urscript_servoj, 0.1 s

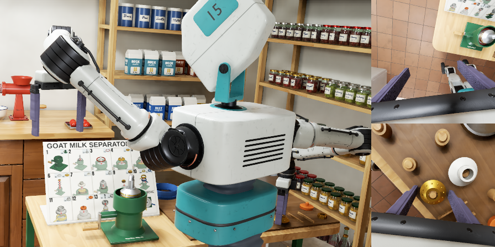R joints 101 116 -124 114 -105 70 -24, 212 -536 830, 0 0 -100, 44 -90 0, 82. L joints -25 135 42 93 -49 94 -149, 426 310 1208, 0 0 -100, 0 -100 0, 128. Torso joints 407. Base. Camera -799 1010 1530, 70 -69 -20, -69 -72 8
servoj([1.7568, 2.0263, -2.1709, 1.9935, -1.8385, 1.2169, -0.4122]) # right
rq_move(92) # right
servoj([-0.4396, 2.3625, 0.7254, 1.6255, -0.8634, 1.6387, -2.6053]) # left
rq_move(0) # left
set_torso([0.407])
set_base([0.000, 0.000, 0.0000])

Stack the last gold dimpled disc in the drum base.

servoj([1.7553, 2.0292, -2.1698, 1.9946, -1.8390, 1.2168, -0.4140]) # right
rq_move(130) # right
set_base([0.000, 0.000, -0.0002])
